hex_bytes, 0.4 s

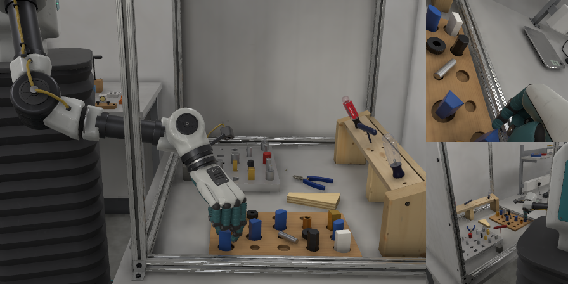R 25 483 877, 0 100 0, 69 0 -73, 13, tips 15 27 124, 15 66 126, 6 43 74, -10 40 66, -21 39 60. Base. Camera 1315, 0 32 95, 100 1 0

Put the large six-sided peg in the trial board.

800800800800800800E9980181580080A7DD801800800800800800800800800800800800800
